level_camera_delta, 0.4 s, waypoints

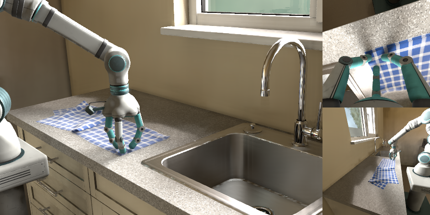R -150 519 1302, 0 100 0, 10 0 100, 33, tips 0 -26 178, 24 13 178, -22 13 178. Camera 538, -1 29 96, 100 5 0

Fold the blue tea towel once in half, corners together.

R499501503500500500488t500507500i494497500m505497500
